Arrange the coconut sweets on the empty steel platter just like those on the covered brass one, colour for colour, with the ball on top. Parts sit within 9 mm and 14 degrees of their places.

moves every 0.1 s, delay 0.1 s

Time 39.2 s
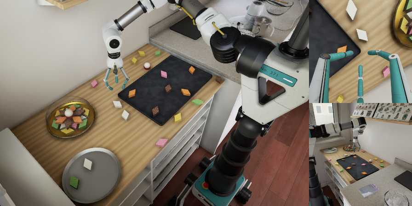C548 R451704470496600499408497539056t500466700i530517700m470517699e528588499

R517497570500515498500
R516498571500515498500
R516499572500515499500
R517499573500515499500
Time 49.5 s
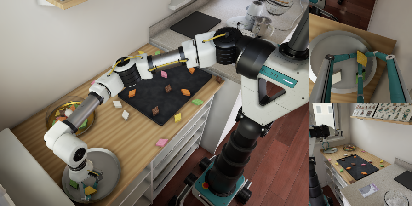C548 R435719326500600494418496443033t500481699i521512699m478512699e476634410

Rt500500499i498500500m502500500
Rt500499500i501500500m499500500
Rt500499501i501501500m499501500
Rt500498501i501501500m498501500
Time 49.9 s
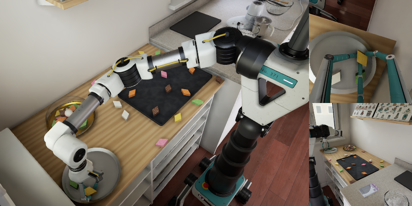C548 R435719326500600494418496443036t500479698i522512699m476512699e476634410

Rt500497500i502501500m498502500
Rt500496500i503502500m497502500
Rt500495500m499501500
Rt500495501i501501500
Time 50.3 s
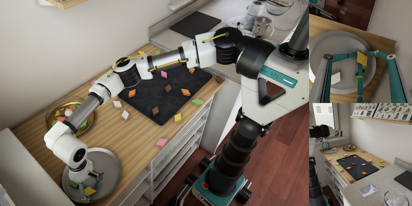C548 R435719326500600494418496443044t500475699i525514699m473515699e476634410

Rm501500500
hold
Rt500499500
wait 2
R502496500
R502493501t500497500i503502500m498502500
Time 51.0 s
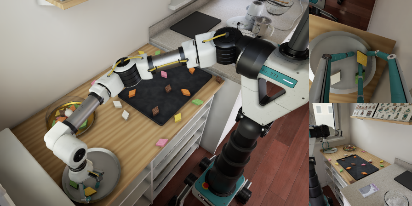C548 R435719326500600494418496443046t500471699i525515699m474515699e476634410

R503484502t500495500i505503500m496503500
R504476506i504502500
R507469516500501500500m498501500
R511466528
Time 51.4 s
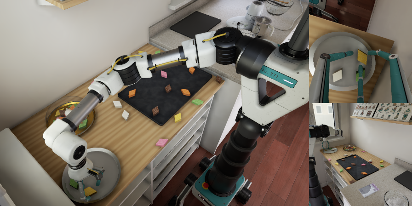C548 R436713327500600494418496443056t500466699i530517699m471517699e476632412

R514467541500503500500
R517471551501504500500
R518480560501506499500
R520488564502507499500
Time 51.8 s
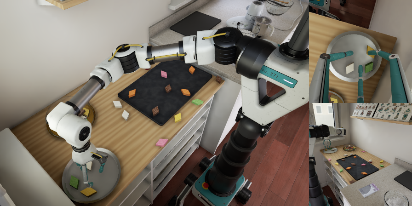C548 R440705341499600494416496446056t500466699i530517699m471517699e476627428

R520494566502508498500
R520497566502508499500
R520498566502508499500
R520499567502508499500
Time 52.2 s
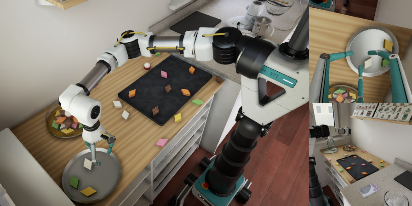C548 R446703361499600496412497453056t500466699i530517699m471517699e480623448

R520500567502508499500
R519501567502508499500
R518500566502508499500
R518499566502508499500
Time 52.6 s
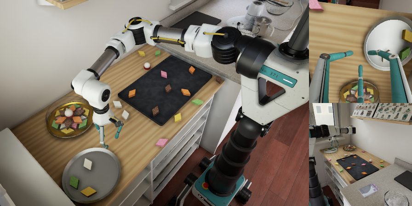C548 R451704382499600498408498461056t500466699i530517699m471517699e487617465

R519498566502508499500
R520498566502508499500
R521499567502508499500
R520501567501508499500
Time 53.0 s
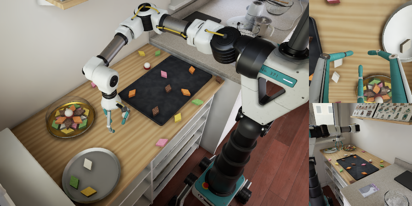C548 R457704403500600499405500469056t500466699i530517699m471517699e498608479

R518508564501506499500e536472534
R515516559501505499500
R512524546
R510528533
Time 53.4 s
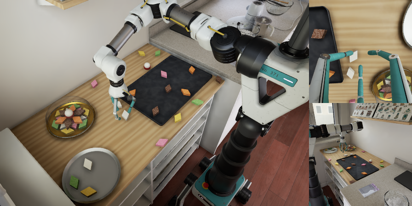C548 R462708421501600500403501474056t500466699i530517699m471517699e508600489

R507528519
R505525509
R503521504
R502516501
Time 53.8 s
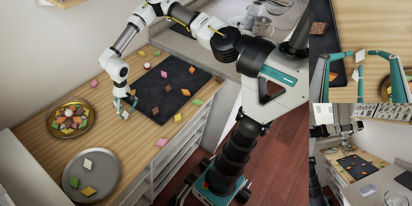C548 R463717426501600501403501475056t500466699i530517699m471517699e508600489

R502511500
R502508500
hold
hold
